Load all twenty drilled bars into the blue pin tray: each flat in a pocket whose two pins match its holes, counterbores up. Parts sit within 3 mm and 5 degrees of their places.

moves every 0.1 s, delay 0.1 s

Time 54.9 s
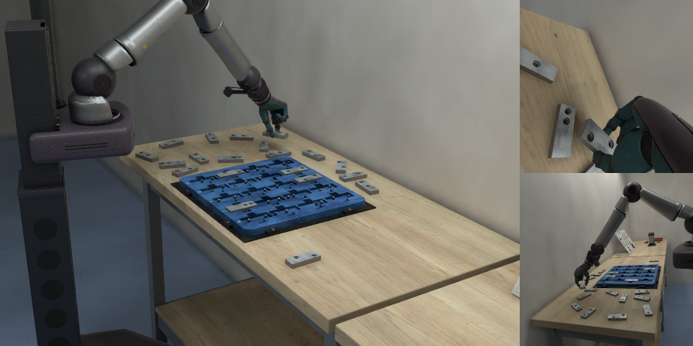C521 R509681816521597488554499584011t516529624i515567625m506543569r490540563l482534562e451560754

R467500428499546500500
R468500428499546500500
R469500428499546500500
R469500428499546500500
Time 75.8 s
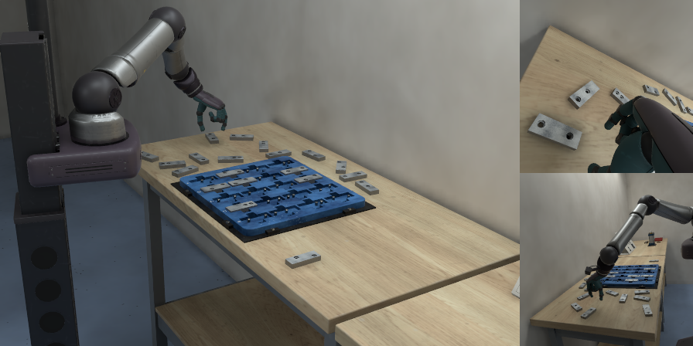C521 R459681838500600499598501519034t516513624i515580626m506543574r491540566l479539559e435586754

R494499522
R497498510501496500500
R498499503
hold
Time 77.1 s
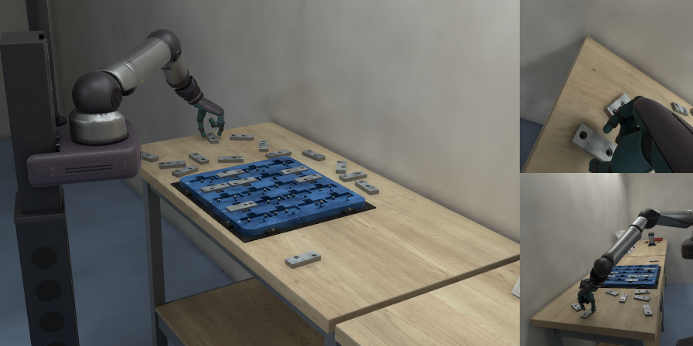C521 R458692848500600500596500529023t516520625i515572626m506543574r491540566l479539559e431600758

Rt499505500i499494500
Rt499506500i500494500
Rt499506500i500494500
Rt501509497i502490497
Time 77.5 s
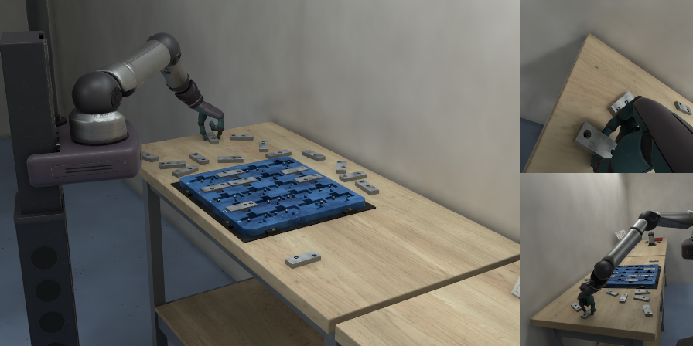C521 R458694848500600500596500529016t515525625i515567626m506543574r491540566l479539559e431600758

Rt503526491i505474490m500500498r499500497l500500498
Rt505541481i508461479m500500497
Rt505544478i507459476m500500497r500500497l501500497
Ri506459476m500500497r500500498l503497501
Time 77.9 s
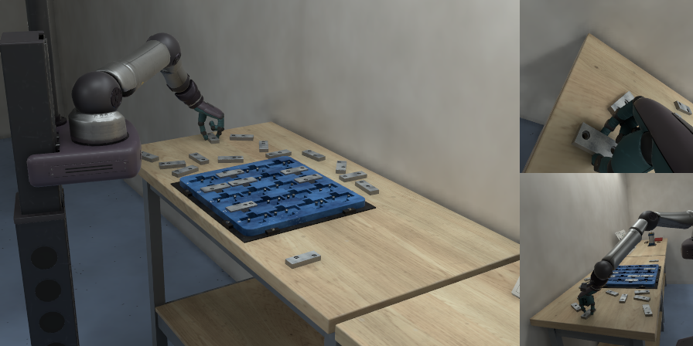C521 R458694848500600500596500529012t515527624i517565625m506543572r490540564l478539558e431601758

Rt506543479
Ri508457476l502497503
Rt506541480l502498503
Rl502498503
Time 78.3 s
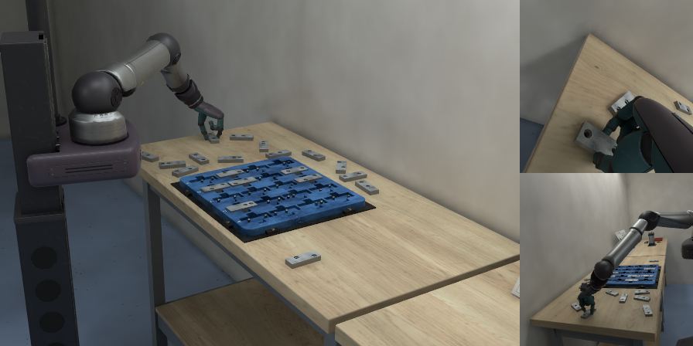C521 R458694848500600500596500529012t515528624i516566625m506543569r490540563l481535560e431601758

hold
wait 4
R499493499
R499486497
R501476490500502500500
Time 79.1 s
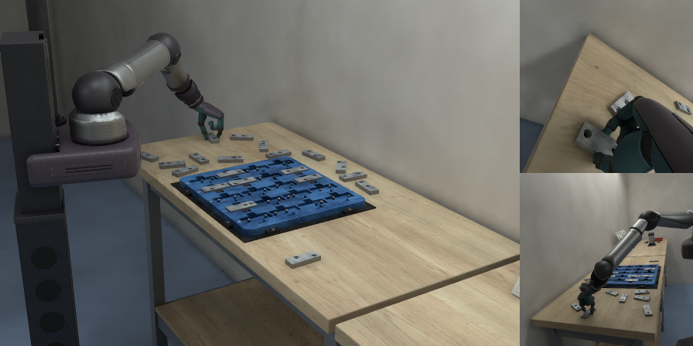C521 R458693848500600500596500529012t515528624i516566625m506543569r490540563l481534561e431600758

R504468479500504500500
R508467462500508500500e517454482
R511470446500511500500
R515479431500515500500
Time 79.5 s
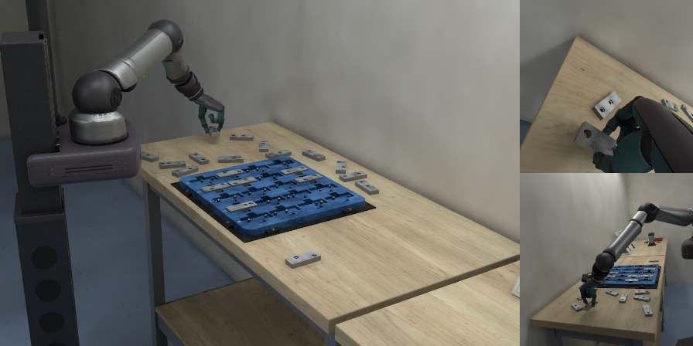C521 R460684840500600500597500523012t515528624i516566625m506543569r490540563l481534561e435587754

R517488422500517500500
R518495415500519500500e516455470
R519498413499519500500e515460469
R519499411499519500500e514464469
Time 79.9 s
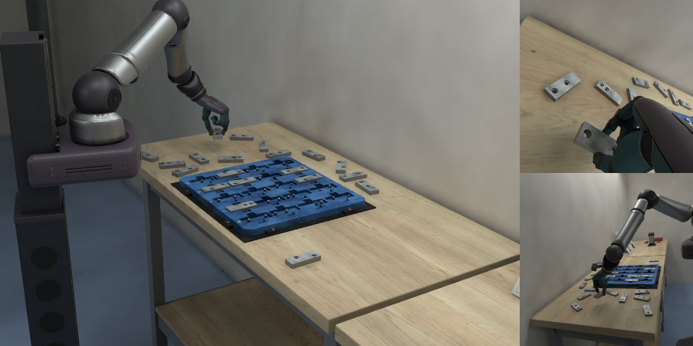C521 R465681816500600501600500505012t515528624i516566625m506543569r490540563l481534561e440571744

R519499411499520500500e512467469
R519499411499520500500
R519499412499520500500
R519500412499520500500
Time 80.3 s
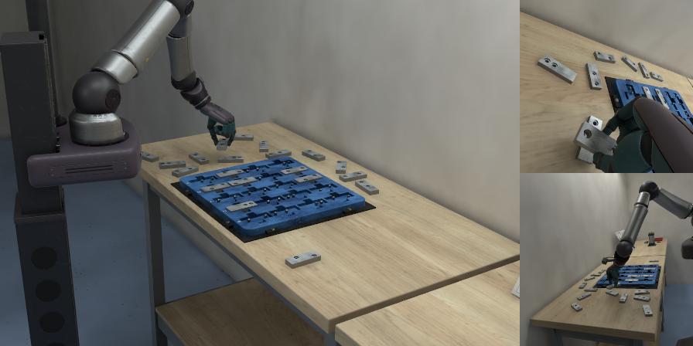C521 R471681790500600501599500484012t515528624i516566625m506543569r490540563l481534561e443561735

R519500412500519500500e509476470
R519499412500519500500
R519499412500519500500
R519499412499519501500
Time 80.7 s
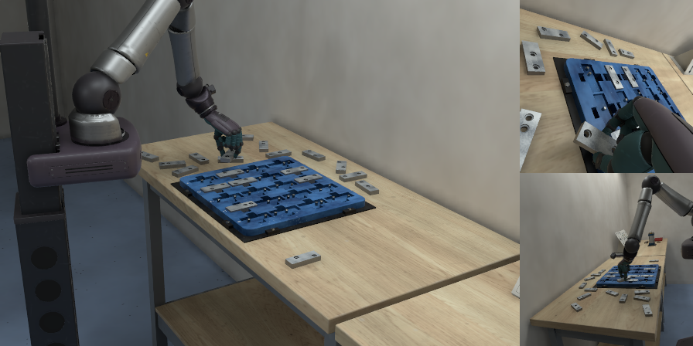C521 R478681764500600501594500465012t515528624i516566625m506543569r490540563l481534561e446553726

R518499412499520501500e509484470
R518499412499520500500e510486469
R518499412500520500500
R518500413500519500500
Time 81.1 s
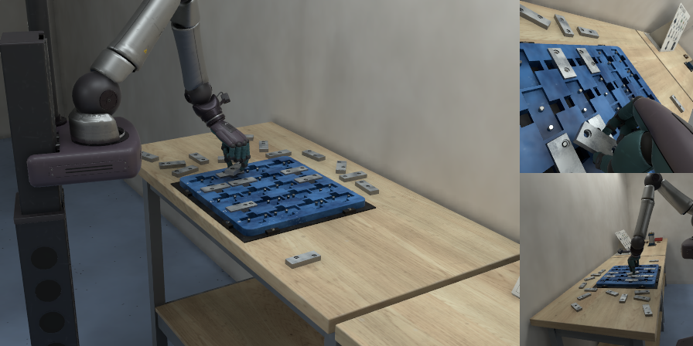C521 R483681737500600500585500447012t515528624i516566625m506543569r490540563l481534561e448549716

R518499413500519500500
R518499413500519500500
R518499413500519500500
R518499412500519500500e513496468
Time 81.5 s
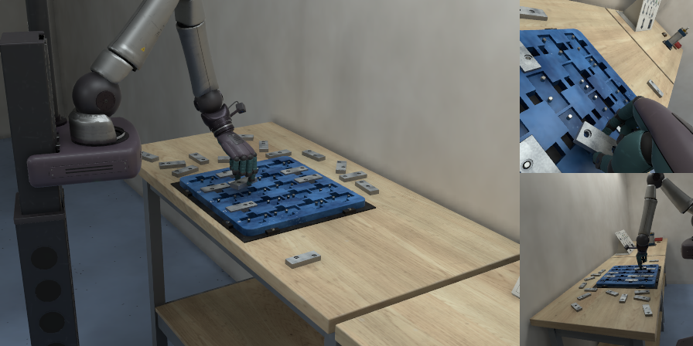C521 R490681711500600501572501431012t515528624i516566625m506543569r490540563l481534561e451546707

R518500414499519500500e514498467
R516501420499518500500
R514504430500515500500
R510508445500512500500
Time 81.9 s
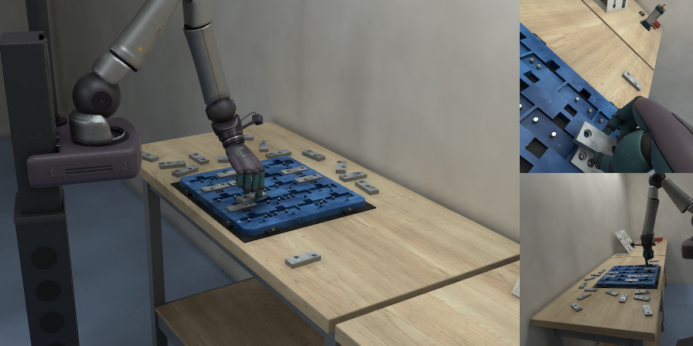C521 R495682687500600500558500418012t515528624i516566625m506543569r490540563l481534561e455545698

R507511461500508500500
R504510477
hold
hold
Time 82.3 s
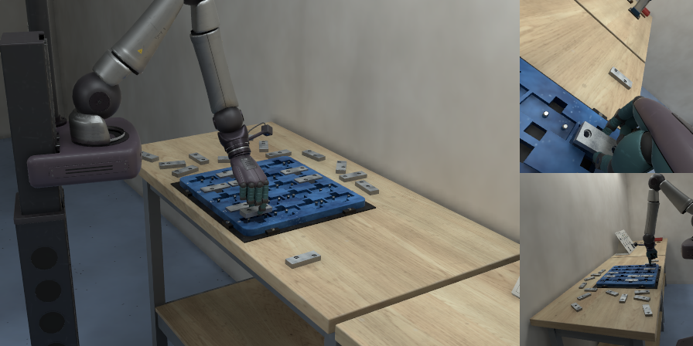C521 R497685677500600501552501415012t515528624i516566625m506543569r490540563l481534561e459548695

hold
hold
R499502500500503500500
R498504501500505500500
R498505502
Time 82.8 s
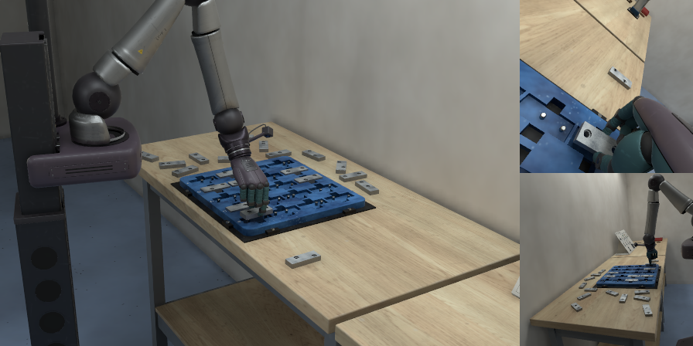C521 R497686677500600500551500414012t515528624i516566625m506543569r490540563l481534561e460549696

R498505501
R499505500
R499506500
R500507499
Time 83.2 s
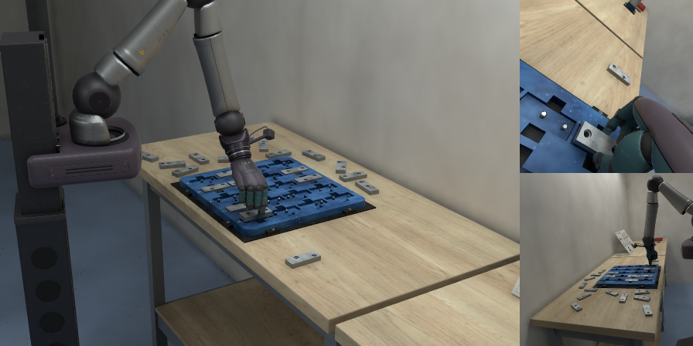C521 R497687677500600500548500412012t515528624i516566625m506543569r490540563l481534561e461550697

R500508499
hold
R499503499
R499501499
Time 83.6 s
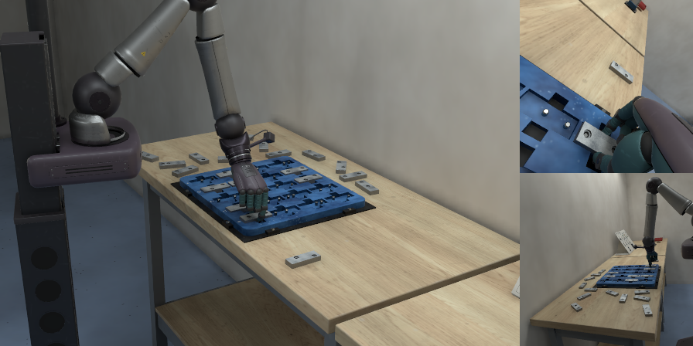C521 R497690677500600500548501412012t515528624i516566625m506543569r490540563l481534561e462552697

hold
hold
hold
R499500499t504532487i506465485l500500501
R499501499t501511497i501487497l500500501
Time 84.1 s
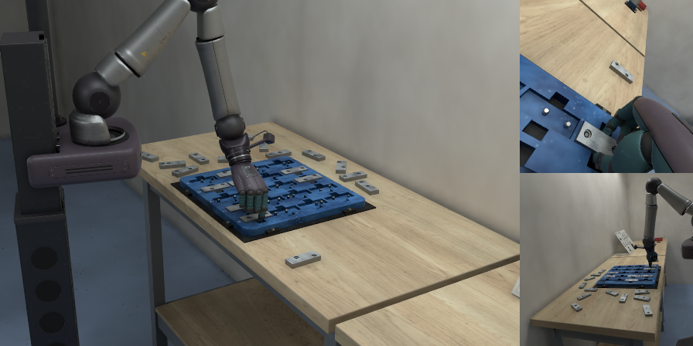C521 R497690677500600500548500412012t515528624i515566625m506543569r490540563l481534562e462552698

R499500499t500499500i500501500l501500500
R499499499t500497500i501503500l501500500
R499495499t500496500i500505500
R500489498t500485500i500516500m500500502r500500502l499503499
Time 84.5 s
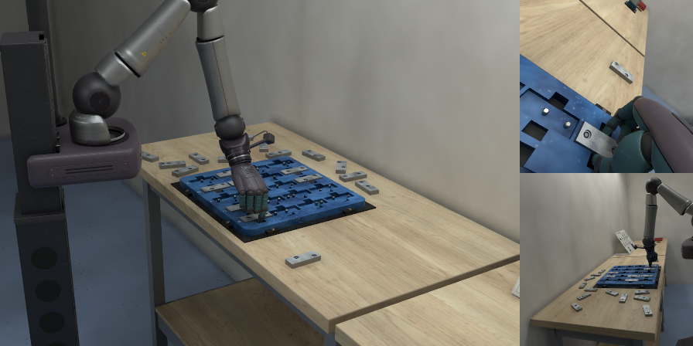C521 R497690677500600500548500412017t514524624i516569626m506543569r490540562l481534562e462552698

R504482491t501486500i500513500l500502499
R509477482t501491500i500507500m500500504r500500502l499503498
R517479466t501498500i500503500r500500502l500503499
R525483452500499500500t500501500e498491471
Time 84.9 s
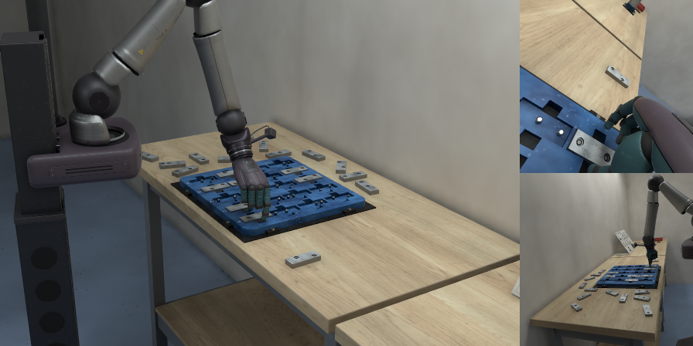C521 R499684673500600500548500412035t515512624i515581626m506543573r490540565l479537560e459548694

R532490439500498500500m500500501l500501500e506499467
R537494430i500499500l500501500e512505464
R539497425500497499500e515509463
R539498423
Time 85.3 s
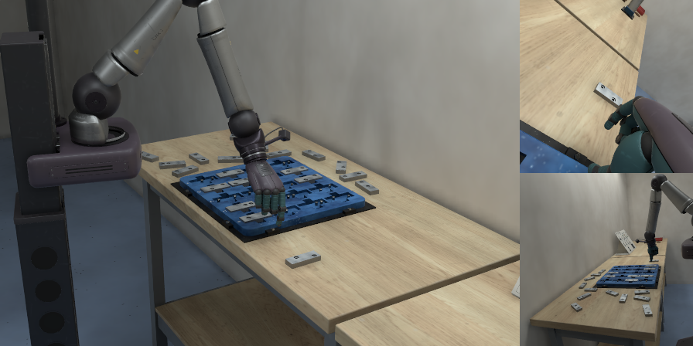C521 R508682657499600500549501413034t515513624i515581626m506543574r490540566l479539560e460547686

R536499428500497499500
R532499436
R525499451
R518499465
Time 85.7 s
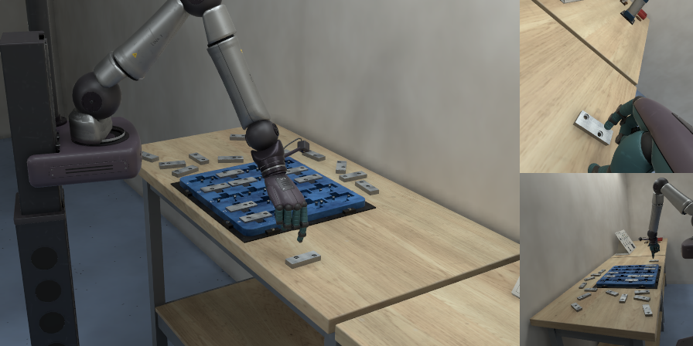C521 R519682636500600501552501414034t515513624i515580626m506543574r490540566l479539560e465551675

R510499480
hold
hold
hold
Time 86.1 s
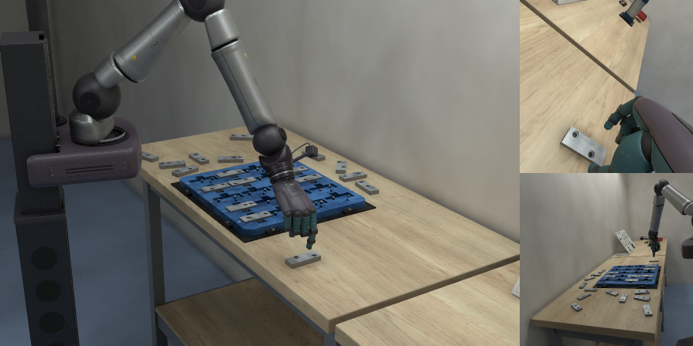C521 R523682629500600500552500415034t515513624i515580626m506543574r490540566l479539560e467553670

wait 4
R499500501
hold
hold
hold
R501512500t500505500i500495500
R504525500
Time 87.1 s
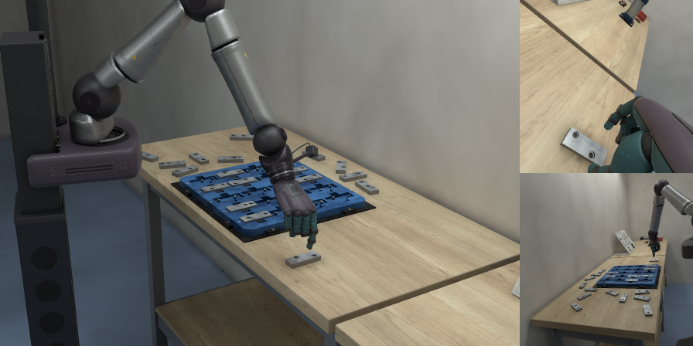C521 R523682629500600500552500415034t515513624i515580626m506543574r490540566l479539560e467553670

R504533500t500505500i500495500e521527503
R503532499t500504500i500494500
R502524499t500504500i500494500
R500515500t500504500i500494500
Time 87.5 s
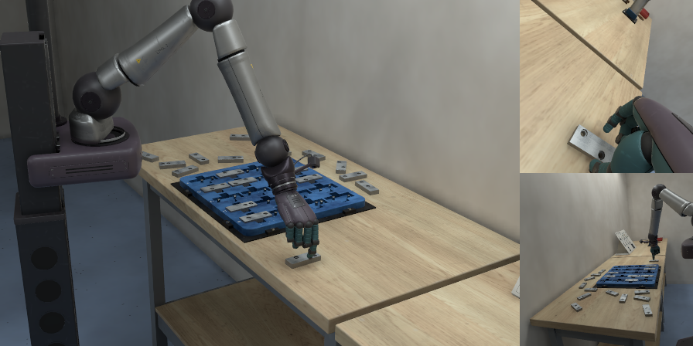C521 R525691629500600500552500415024t515519624i516573626m506543574r490540566l479539560e473561671

R500508500t500504500i500494500
Rt500504500i500494500
R499501500t500504500i500494500
Rt500504500i500498499
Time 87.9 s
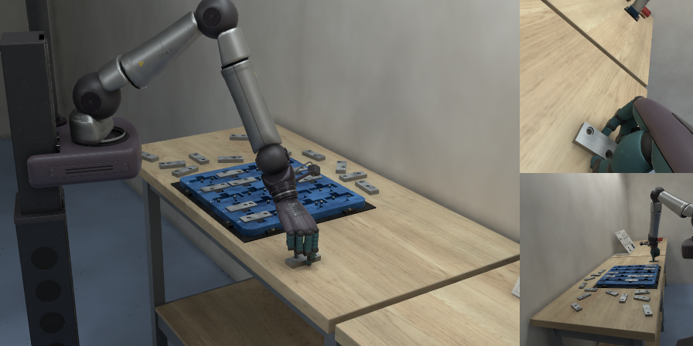C521 R525694629500600500552500415017t515523624i516566626m506543574r490540566l479539560e474563671

Rt501516496i502483494m500500499r500500499l500500499
Rt503532488i506468485m500500497r500500497l500500497
Rt505543480i509457476l501500497
Rm500500497r500500497
Rt505542480m500500497r500500498l503497502
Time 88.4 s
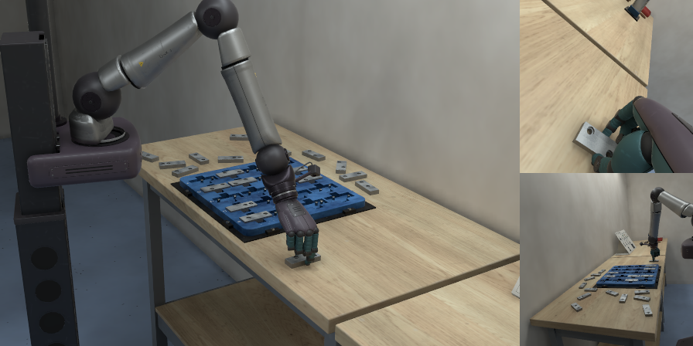C521 R525694629500600500552500415013t516527624i515564625m507543571r490540563l479539557e474563671

Ri509457476
Rl502497503
Rl502498503
hold
hold
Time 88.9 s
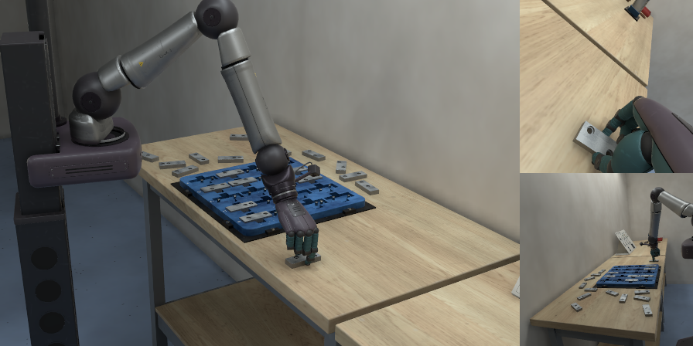C521 R525694629500600500552500415012t516527624i515565625m507543569r490540562l481534561e474563671

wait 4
R499494500
R499487501
R502477509
R506470520
R513468537
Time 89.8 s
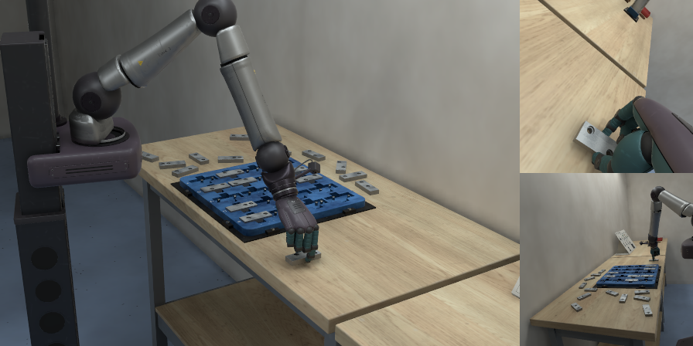C521 R525690630500600500552500415012t516527624i515565625m507543569r490540562l481534561e471559672

R518472553
R523481568
R526489579e501501522
R529495585e506508525
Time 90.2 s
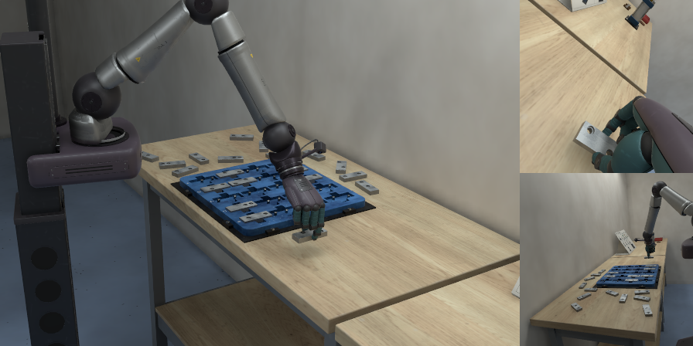C521 R531682646500600500552500415012t516527624i515565625m507543569r490540562l481534561e469555677

R529498587e510514527
R530499588e512518530
R529499588e513522531
R530499588e513526533
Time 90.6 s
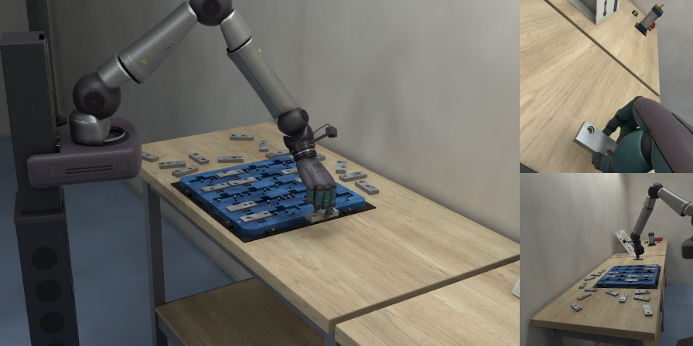C521 R540681672500600500552500415012t516527624i515565625m507543569r490540562l481534561e472560685

R529499587e513530534
R527501580e513532533
R523503571e513534532
R518508554e511531525
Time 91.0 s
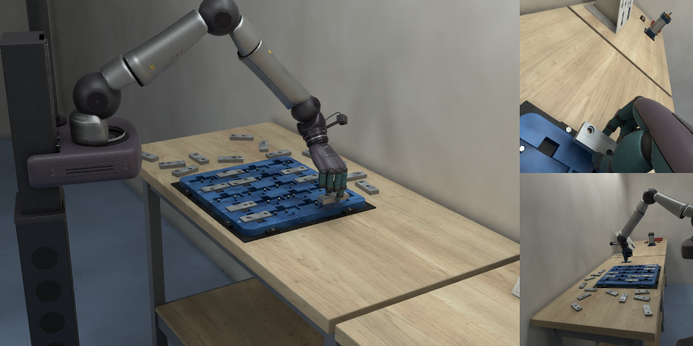C521 R549682698500600500552500415012t516527624i515565625m507543569r490540562l481534561e475568695

R512511539
R507510522
hold
hold
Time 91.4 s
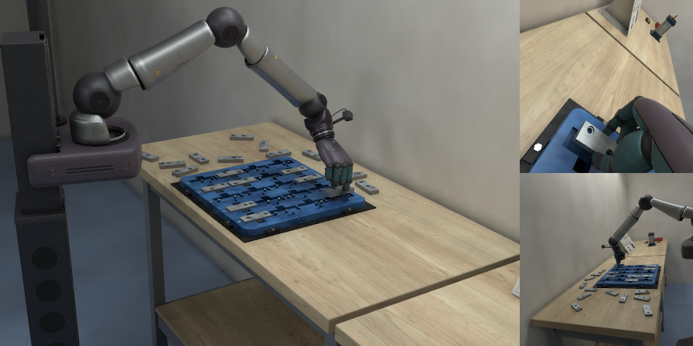C521 R553685710500600500552500415012t516527624i515565625m507543569r490540562l481534561e477575700

hold
R499499499500501500500
R499499499
hold
hold
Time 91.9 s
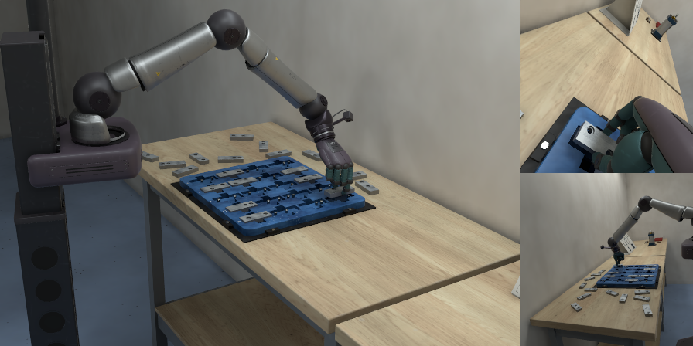C521 R554685711500600500551500414012t516527624i515565625m507543569r490540562l481534561e478576701

R500502499500499500500
R500504500
R500505500
R499505500
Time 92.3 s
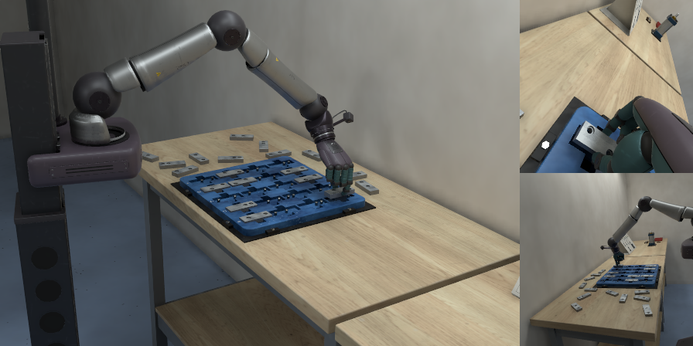C521 R554686711500600500552500414012t516527624i515565625m507543569r490540562l481534561e478576701

R499505499
R499506499
R499507499
R499508499
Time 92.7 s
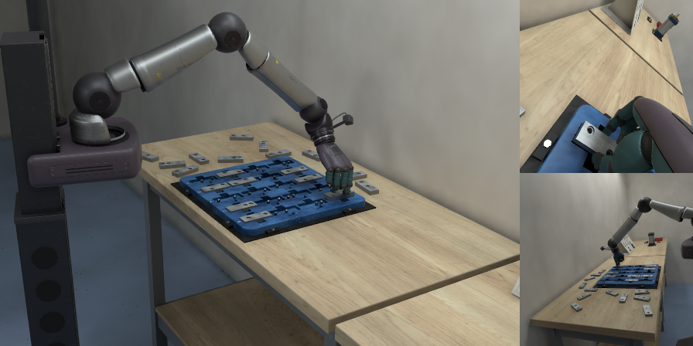C521 R554688711500600500552500415012t516527624i515565625m507543569r490540562l481534561e478578701

R499506499
hold
hold
hold
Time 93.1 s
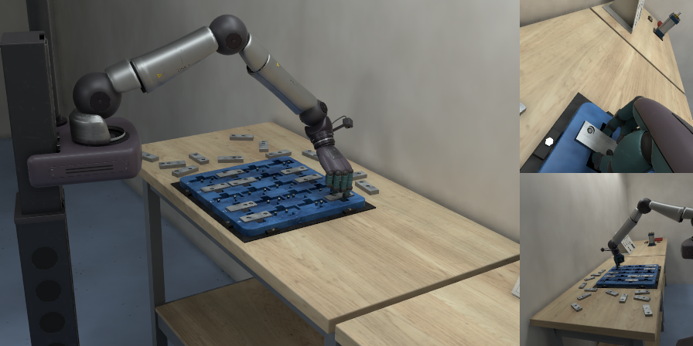C521 R554690711500600500552500415012t516527624i515565625m507543569r490540562l481534561e479579702

hold
hold
R500499498
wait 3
R499500498t502522493i504476492l500500501
R499501498t500501500i500499500l500501500
R499500498t500498500i500502500l501500500
R499499499t500497500i500504500l501500500
R499495499t500491500i500510500m500500502r500500501l500501500
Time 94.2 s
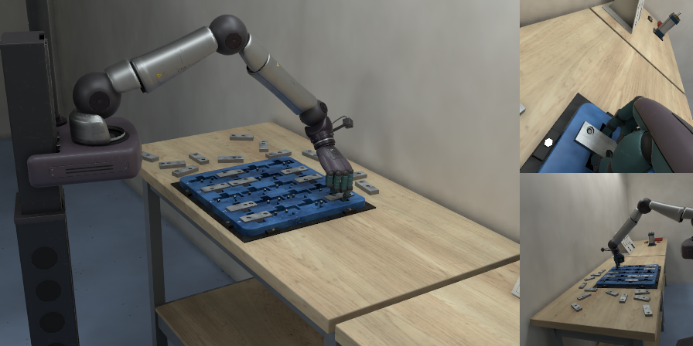C521 R554690711500600500552500415017t516524624i515568626m507543569r490540562l481534561e479579702

R499489501500499500500t500486500i500516500r500500502l499502499
R500481508500496500500t499489500i499511500m500500504
R501477518500492500500i499509500m500500504r500500502l500501500
R503479536500486500500t499497500r500500502l500501500
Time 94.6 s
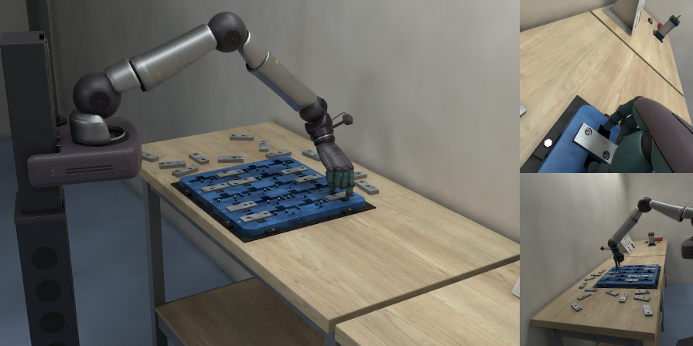C521 R554686713500600500555500416035t515512624i515581626m507543573r490540564l480536561e477576702

R505482552500480500500t500501500i500500499r500500502l500501500e495498512
R507488567501474500500i500499500l500501500
R508494576500471500500r500500501l500501500
R509497581501468499500t500501500l500501500
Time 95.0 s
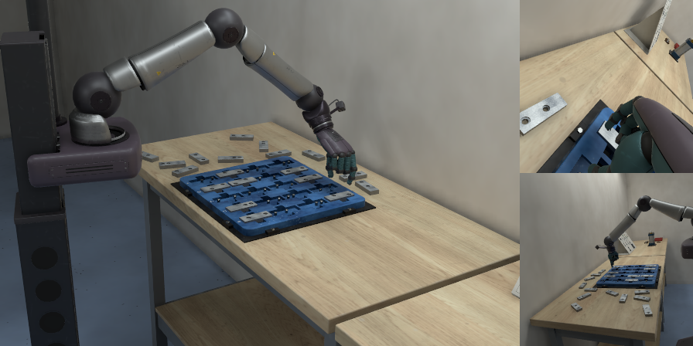C521 R556682730499600500573500431035t515513624i515581625m507543574r490540565l479537561e476576706

R509498584500467499500i500499500
R508499585501467499500
R508498584500467499500l500501499e501532523
R507499577501470500500
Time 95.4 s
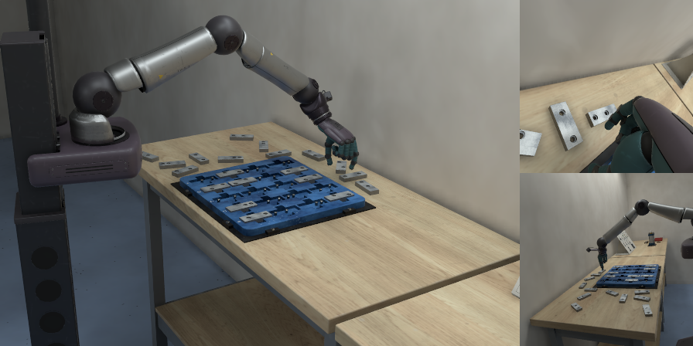C521 R558681753500600500590500456034t515513624i515580625m507543574r490540566l479538561e475581713

R507499568501473500500
R506499551501480499500
R504499536501485499500
R502499521
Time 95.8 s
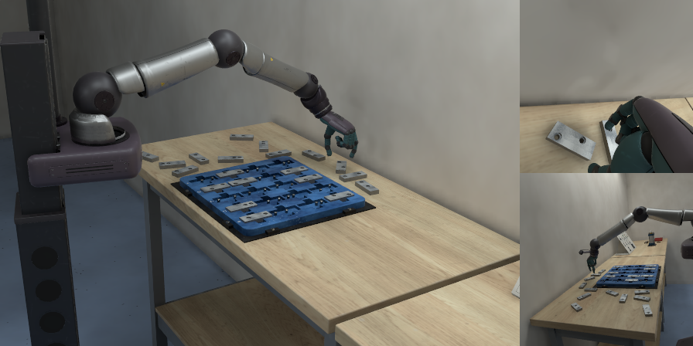C521 R561681774500600500598500482034t515513624i515580625m507543574r490540566l479539560e476591718

hold
hold
hold
hold
